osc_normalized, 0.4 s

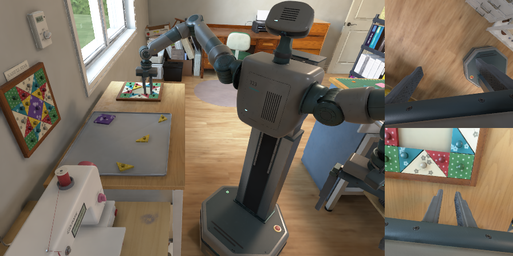R 154 -785 920, 0 0 -100, -70 71 0, 28. L 440 434 1119, 0 0 -100, 0 -100 0, 128. Base. Camera 954 390 1594, -60 -57 -56, -71 70 5

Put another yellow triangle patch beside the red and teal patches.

[0.432, 0.414, -0.006, 0.002, -0.006, 0.339, 0.56, 0.002, 0.001, -0.001, 0.000, 0.000, 0.000, -1.00, 0.000, 0.000, 0.000]
